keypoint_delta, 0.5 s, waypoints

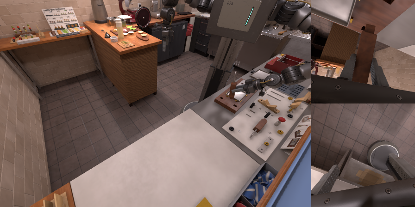R 78 394 1006, 0 100 0, 23 0 97, 110. L 555 573 710, -62 65 45, -59 0 -81, 31. Base. Camera 1580, 0 71 70, 100 0 0

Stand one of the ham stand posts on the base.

R500500500 L467548498523445588494446530 B500500500
